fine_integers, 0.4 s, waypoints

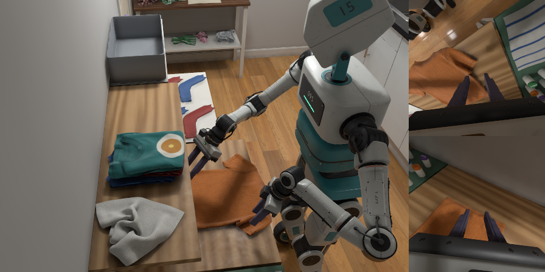R 597 -20 890, 63 23 -74, 34 -94 0, 43. L 376 228 891, 34 -16 -93, 42 91 -1, 43. Base. Camera 683 1021 2006, -11 -74 -66, -99 15 0
59696,-2038,89034,-27744,-4925,-10774,4261,37594,22751,89070,5971,26998,-1255,4266,0,0,0

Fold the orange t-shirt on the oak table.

62070,7517,84906,-27783,-4911,-10708,4314,37340,20517,84939,5981,27007,-1185,4266,58,-1,0
